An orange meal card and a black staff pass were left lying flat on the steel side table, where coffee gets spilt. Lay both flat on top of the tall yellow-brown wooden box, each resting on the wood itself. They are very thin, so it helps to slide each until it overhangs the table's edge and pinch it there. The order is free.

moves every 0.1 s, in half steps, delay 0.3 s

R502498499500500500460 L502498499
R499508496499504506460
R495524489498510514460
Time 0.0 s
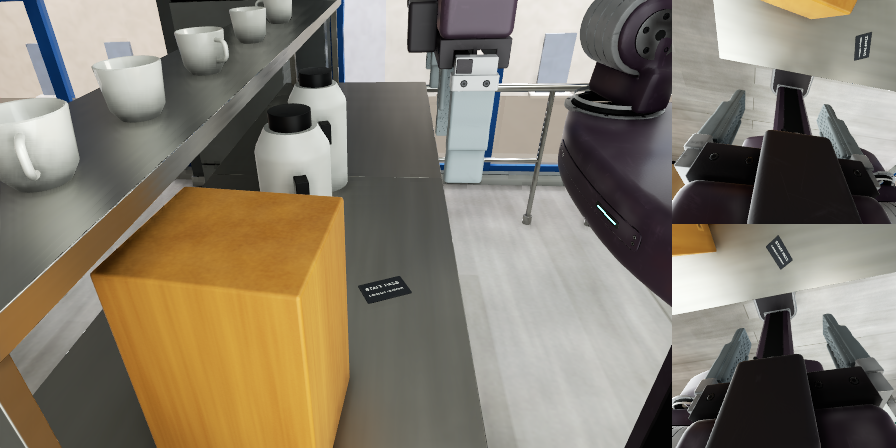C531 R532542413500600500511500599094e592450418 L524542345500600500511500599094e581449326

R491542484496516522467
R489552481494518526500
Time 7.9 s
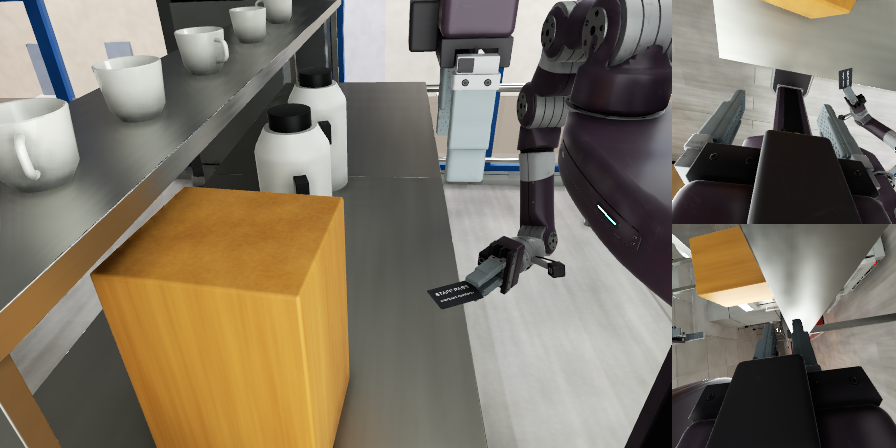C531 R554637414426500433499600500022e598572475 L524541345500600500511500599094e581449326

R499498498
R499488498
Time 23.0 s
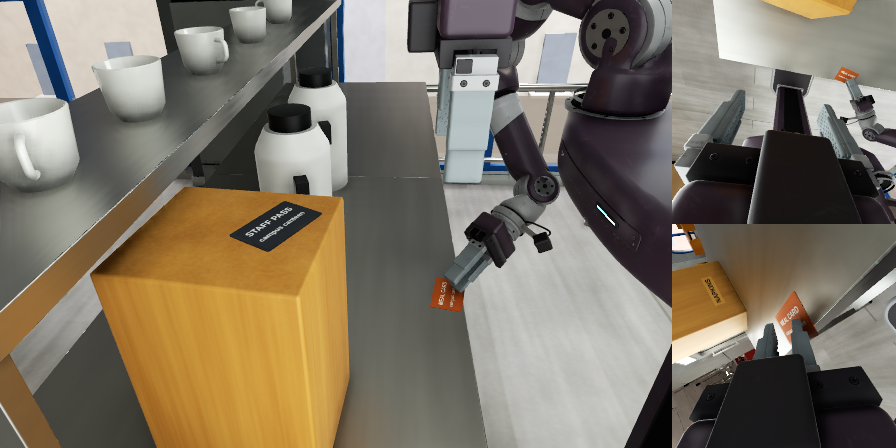C531 R545633413430554453545584530021e568544474 L524542345500600500511500599094e581449326

R504512495
R514504500
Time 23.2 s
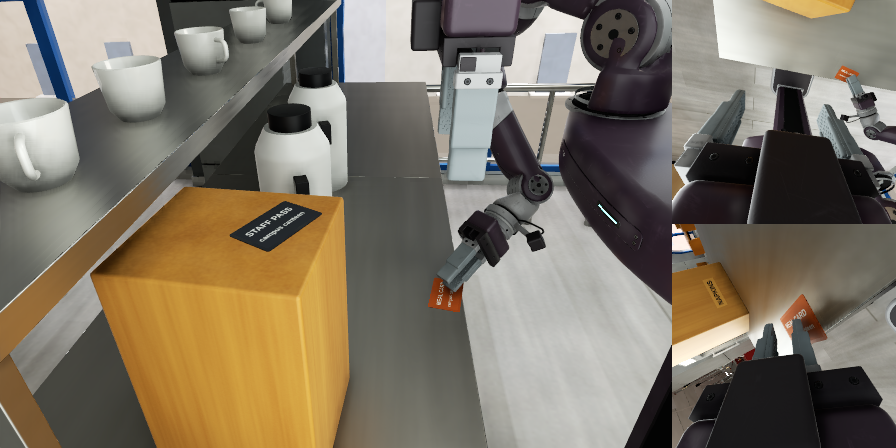C531 R541631411431554453545584530022e558542467 L525541345500600500511500599094e581449327

R520504498
R519504499
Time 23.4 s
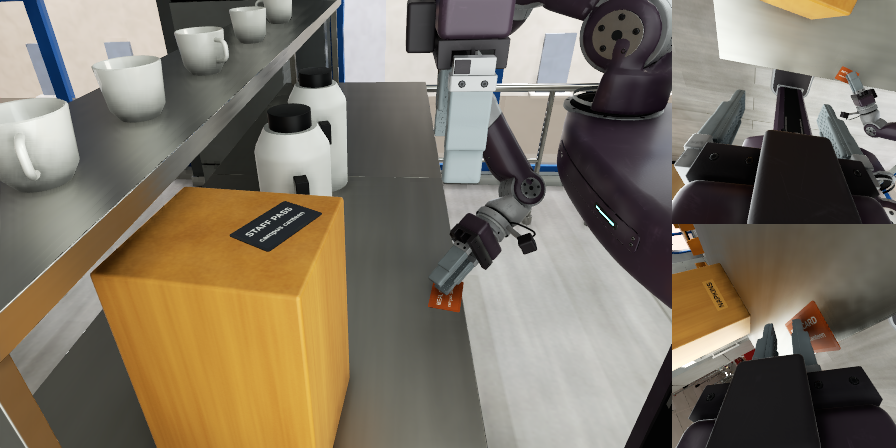C531 R538632410431555453545584530021e554542464 L524542345500600500511500599094e581449327

R513504498
hold
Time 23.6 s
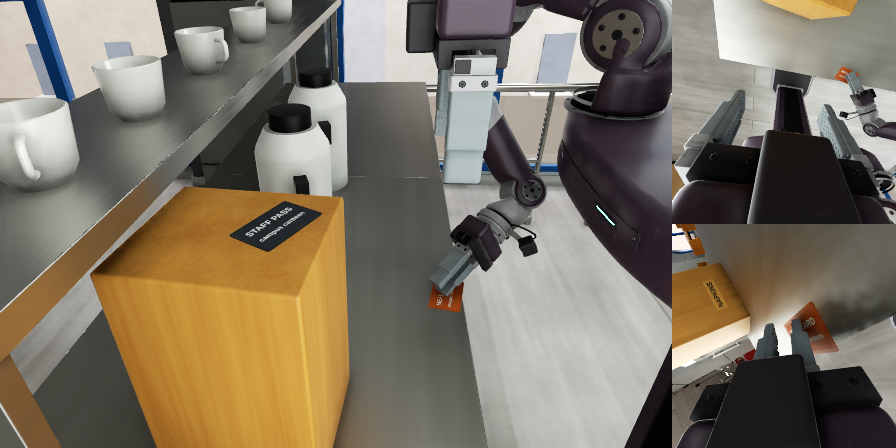C531 R539632410430554453545584530021e555543465 L524542345500600500511500599094e581449327

hold
hold
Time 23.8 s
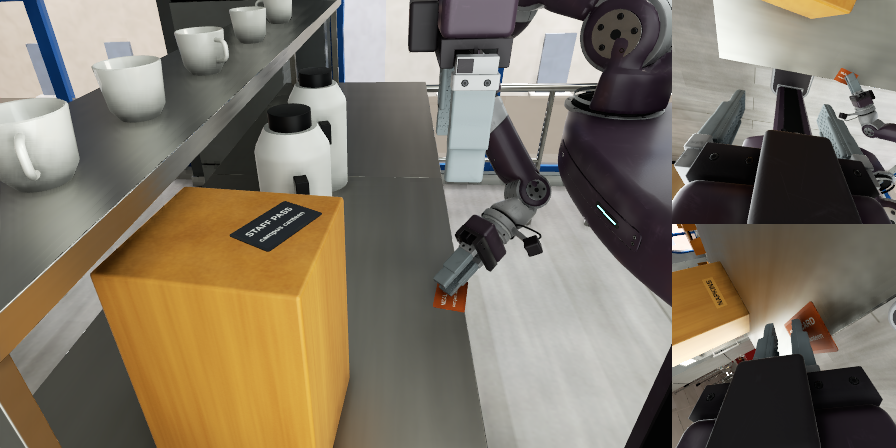C531 R541632410430554453544584530021e558544466 L524542345500600500511500599094e581449326

R508504497
R512502496
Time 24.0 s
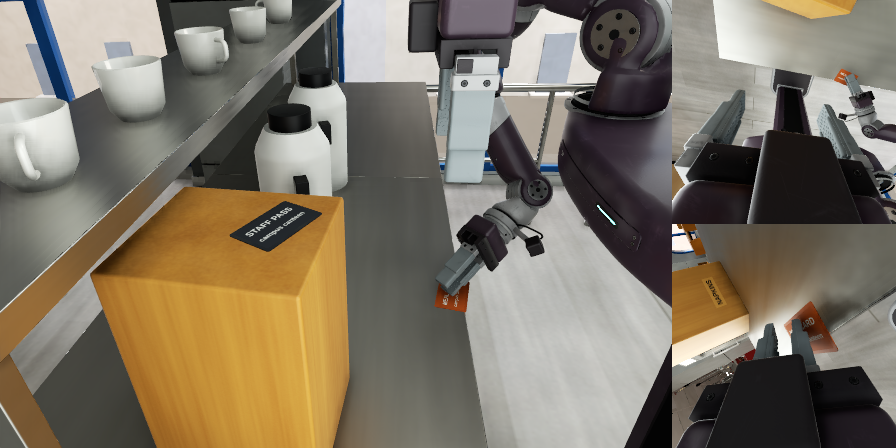C531 R541633410430554453544584530021e559544467 L524542345500600500511500599094e581449326

R515492497498500501500
R517482500496500505500
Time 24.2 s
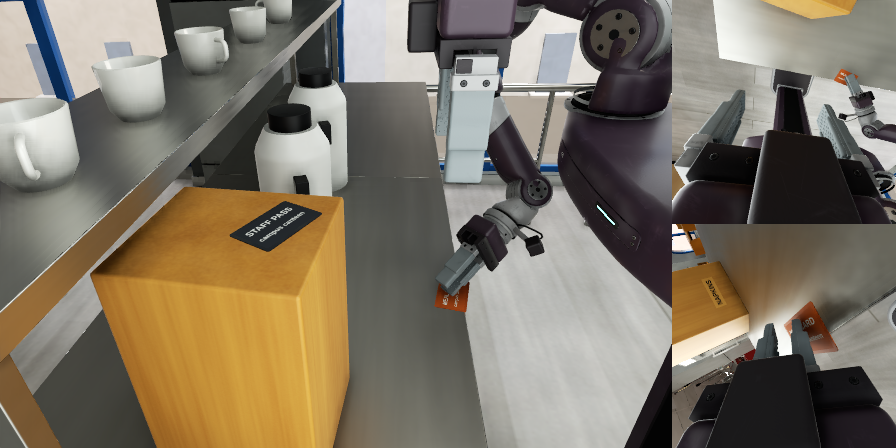C531 R541633410430554453544584530021e559544467 L524542345500600500511500599094e581449326

R534478510490500514500
R554482521483500522500
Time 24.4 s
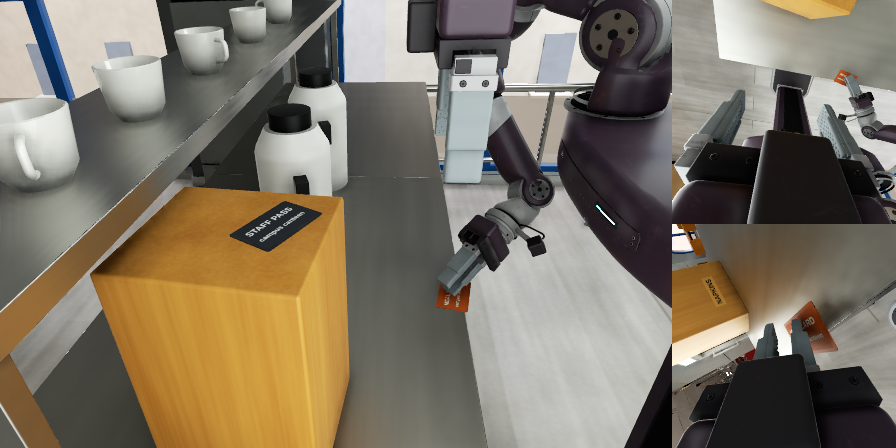C531 R542632410430554453544584530022e560544468 L524542345500600500511500599094e581449326

R570490526481500528500
R581498531481498528500
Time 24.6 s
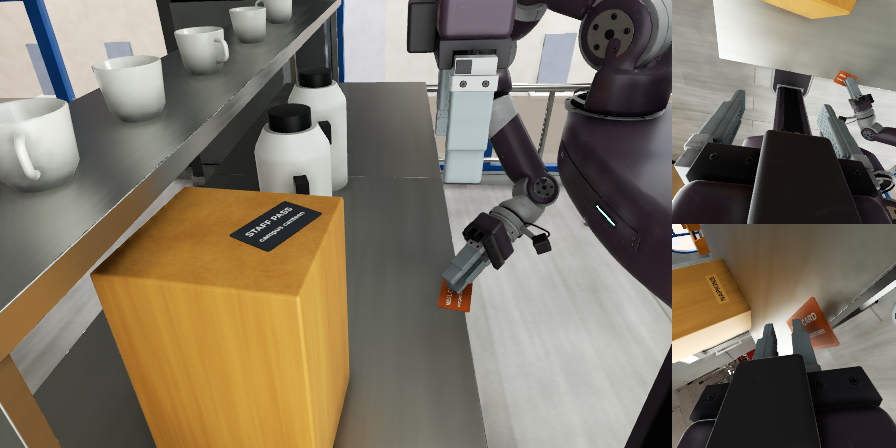C531 R544630410429551452542586528022e564544470 L524542345500600500511500599094e581449326

R570520526481498528500
R545546515481498528500
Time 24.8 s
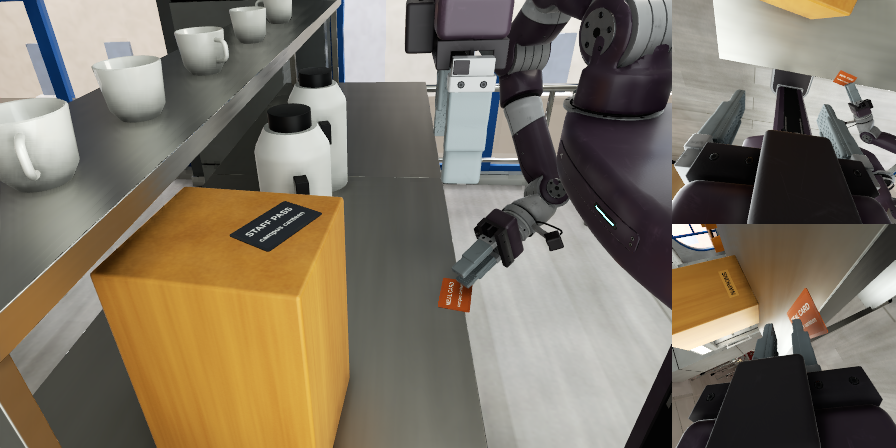C531 R550629413424541450534591522022e583547479 L524542345500600500511500599094e581449326

R508550501479496529500
R475530493479496529500
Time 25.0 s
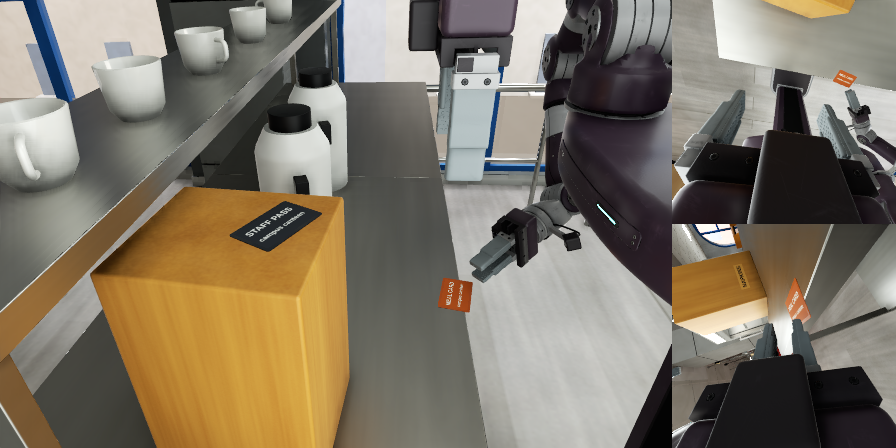C531 R558629417420529448524596516022e609552482 L525541345500600500511500599094e581449327

R459510487483498522500
R459502487491500511500
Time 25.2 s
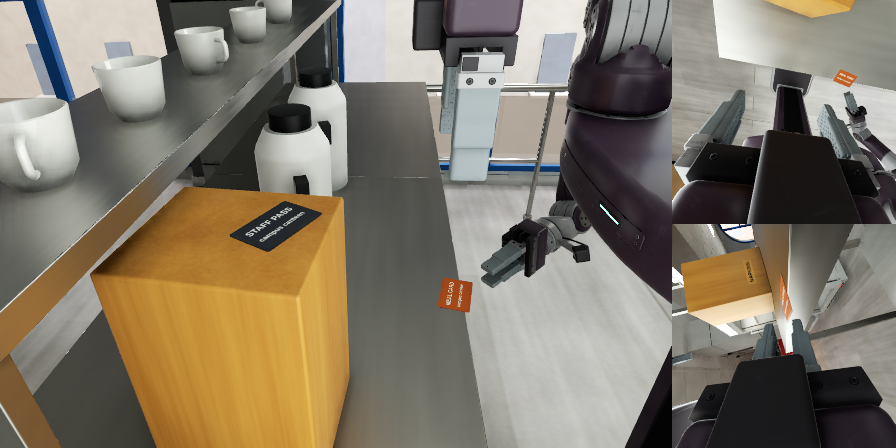C531 R562634418417516446513599510022e621560478 L525541345500600500511500599094e581449326

R471500491
R487500495
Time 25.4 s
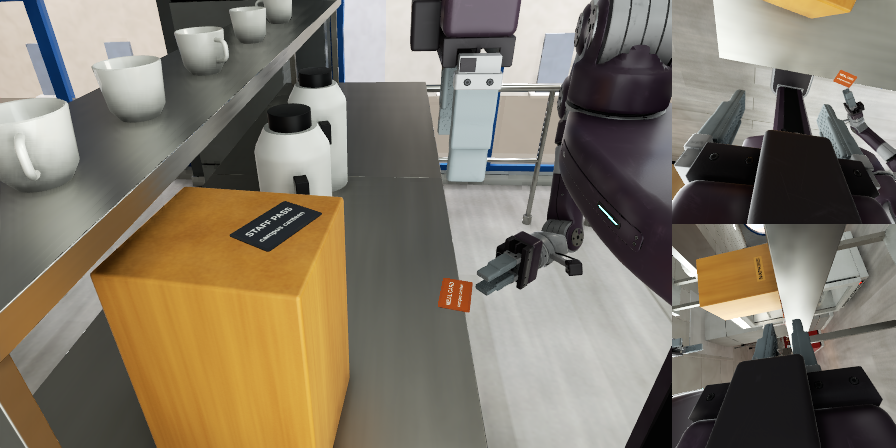C531 R559636417417504444503600502022e617570476 L525541345500600500511500599094e581449326

hold
hold
